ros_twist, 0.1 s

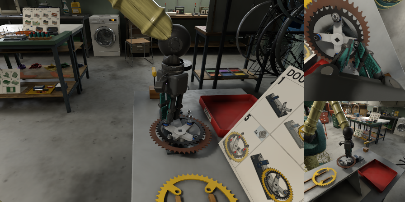R 559 -479 968, 0 0 -100, 29 96 1, 17. Base. Camera 75 -714 1312, 74 47 -48, 53 -85 0

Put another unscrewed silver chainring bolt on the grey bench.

twist: {linear: {x: -0.015, y: -0.018, z: 0.001}, angular: {x: 0.00, y: -0.01, z: -1.97}}
gripper: {position: 0.017}
cmd_vel: {linear: {x: 0.000, y: 0.000}, angular: {z: 0.00}}
